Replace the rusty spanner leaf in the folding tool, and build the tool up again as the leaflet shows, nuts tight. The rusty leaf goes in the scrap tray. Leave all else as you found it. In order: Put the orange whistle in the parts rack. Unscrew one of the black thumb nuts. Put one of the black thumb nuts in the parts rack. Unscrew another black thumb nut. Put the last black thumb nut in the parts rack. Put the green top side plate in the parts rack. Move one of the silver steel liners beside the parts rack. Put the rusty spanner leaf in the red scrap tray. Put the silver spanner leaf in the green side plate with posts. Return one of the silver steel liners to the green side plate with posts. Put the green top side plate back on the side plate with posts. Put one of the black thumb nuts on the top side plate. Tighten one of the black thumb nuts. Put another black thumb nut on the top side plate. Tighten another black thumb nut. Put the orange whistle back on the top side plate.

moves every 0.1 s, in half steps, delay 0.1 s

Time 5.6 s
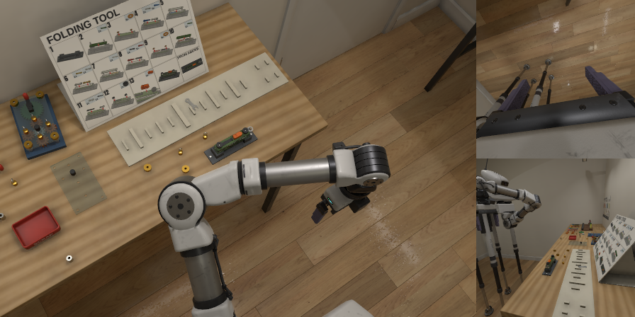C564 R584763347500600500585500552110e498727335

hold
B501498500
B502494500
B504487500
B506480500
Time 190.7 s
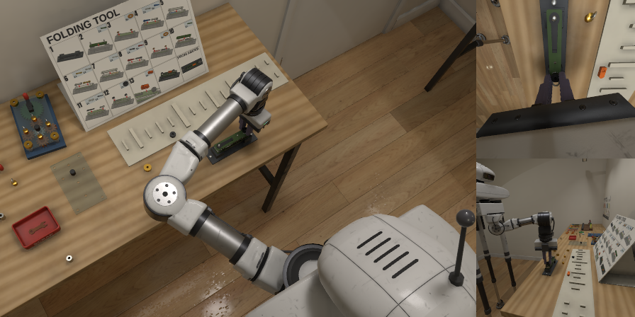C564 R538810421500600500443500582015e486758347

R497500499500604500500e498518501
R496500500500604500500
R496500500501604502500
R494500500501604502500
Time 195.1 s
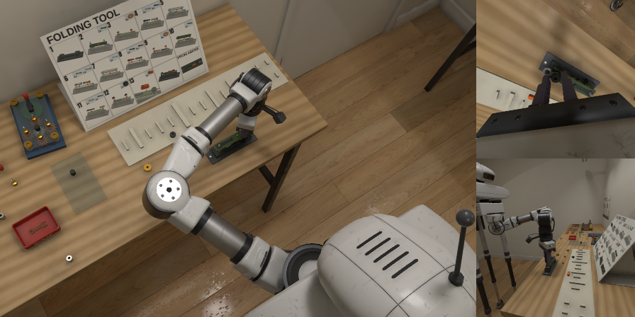C564 R538810422500600500488500401022e487749346

R499500498500436500500
R500500500500476500500
hold
R500500500500500500478
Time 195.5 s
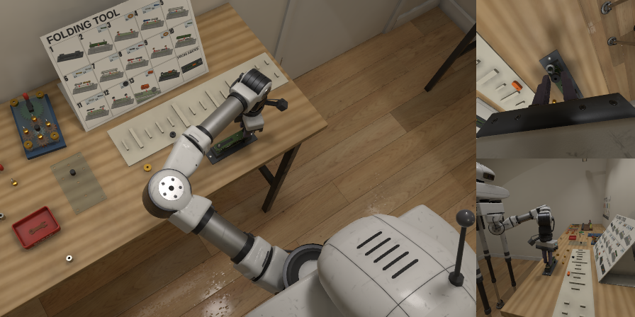C564 R538810422500600500527500404022e488746345

hold
hold
hold
hold
hold
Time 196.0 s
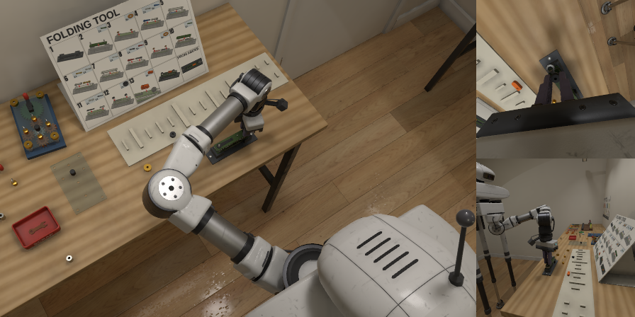C564 R538810422500600500527500404015e488746345

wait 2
R500500500500548500500
R501500502500594500500
R501500502500610500500
R500500500500610500500e495528504
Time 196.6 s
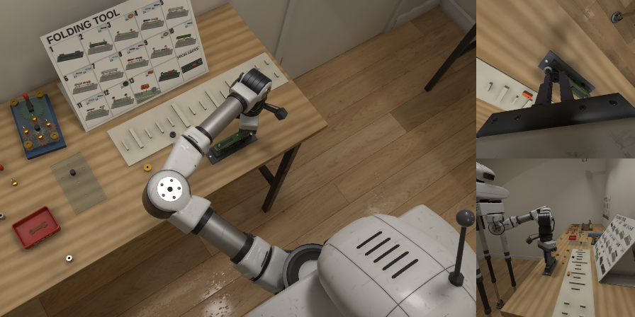C564 R538810422500600500483500401015e487747346

R500500500500612500500
R498500501500612500500
R500500500500610500500
R500500500500610500500
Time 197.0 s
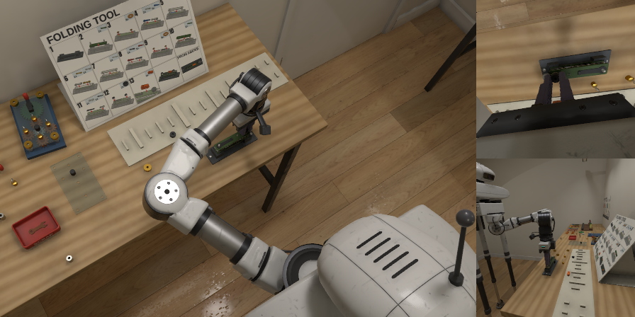C564 R538810421500600499416500446015e487753346

R500500500500612500500
R499500498500612500500
R498500501500612500500
R498500501500612500500
